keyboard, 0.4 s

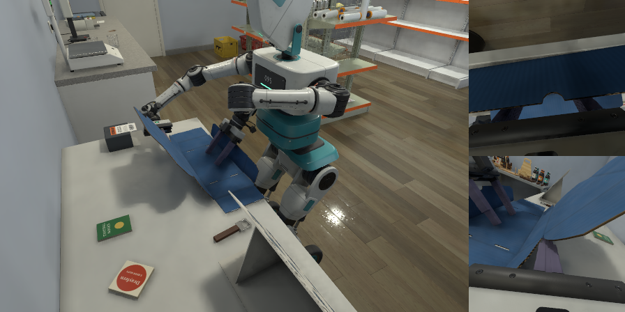R -292 687 1033, 51 26 -82, -80 -19 -56, 0. L -103 722 1013, -59 74 -32, 47 0 -88, 85. Base. Camera 1522, -1 58 81, 100 1 0

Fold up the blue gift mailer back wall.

R> a2 f3 i1 e1 l2
